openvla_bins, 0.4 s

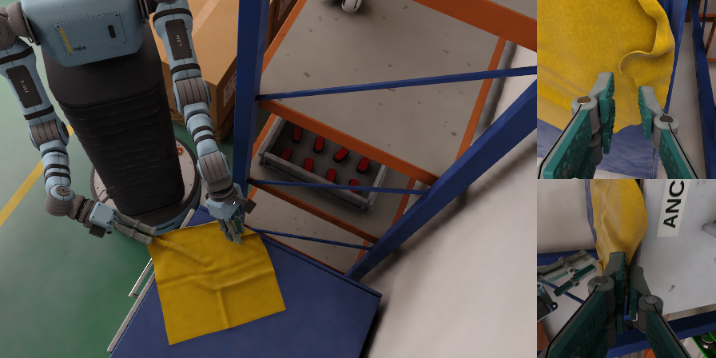R -313 146 1269, 89 40 22, -35 30 89, 2. L -83 136 1266, 18 71 68, 49 -67 57, 21. Camera 2367, 8 -41 -91

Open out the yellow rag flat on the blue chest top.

128 128 128 128 128 128 0 118 129 132 128 128 128 30
